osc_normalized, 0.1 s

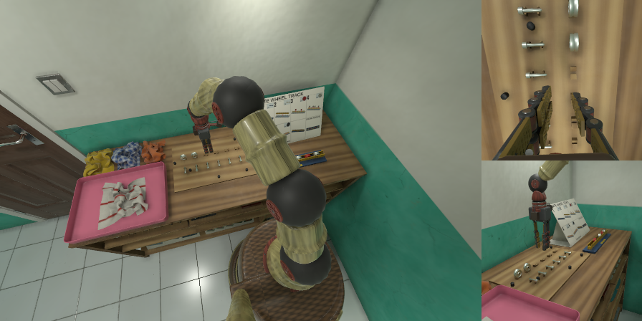R 649 204 119, -1 -1 -100, 100 0 -1, 32. Base. Camera 46 177 931, 50 -13 -85, -25 -97 0

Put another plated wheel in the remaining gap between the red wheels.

[0.035, 0.121, -0.006, 0.000, 0.000, 0.000, 0.52, 0.000, 0.000, 0.000]
